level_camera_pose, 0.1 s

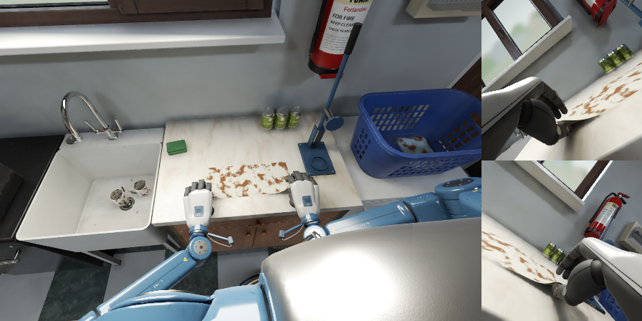R 221 851 452, -6 71 70, -6 -70 71, 23, tips 22 44 177, 30 89 178, 6 89 178, -18 89 173, -39 92 155. L -142 857 416, -6 71 70, 5 70 -71, 23, tips 21 -44 177, 30 -89 178, 6 -89 178, -18 -89 173, -39 -92 155. Camera 1791, 0 82 57, 100 0 0
R555713363494571570494430571023t500500500i500500500m500500500r500500500l500500500 L464714354494571570505570429023t500500500i500500500m500500500r500500500l500500500

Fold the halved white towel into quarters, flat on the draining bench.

R556713361494571570494429571032t500494500i500505500m500506500r500506500l500506500 L464714352494571570505570429032t500506500i500495500m500495500r500494500l500494500
